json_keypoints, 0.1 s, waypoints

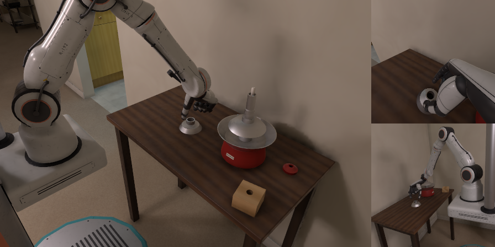R 622 -50 87, -7 37 -93, 98 17 0, 40, tips 21 24 176, 21 109 178, 9 62 105, -14 58 93, -31 56 84. Camera -99 -791 741, 56 60 -57, 73 -68 1
{"arm": {"points": [629.9, -94.1, 198.3, 592.2, -54.8, 87.3, 651.3, -44.4, 87.1], "thumb": [21.1, 24.0, 176.4], "index": [21.4, 109.2, 177.6], "middle": [8.9, 61.6, 105.4], "ring": [-14.0, 57.6, 93.2], "little": [-30.7, 55.5, 84.2]}}

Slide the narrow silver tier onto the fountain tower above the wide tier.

{"arm": {"points": [631.4, -95.4, 190.3, 597.2, -55.4, 79.3, 649.2, -46.4, 79.1], "thumb": [21.1, 30.0, 176.4], "index": [21.4, 105.2, 177.7], "middle": [8.9, 61.8, 104.4], "ring": [-14.1, 57.7, 93.1], "little": [-30.4, 55.5, 84.2]}}
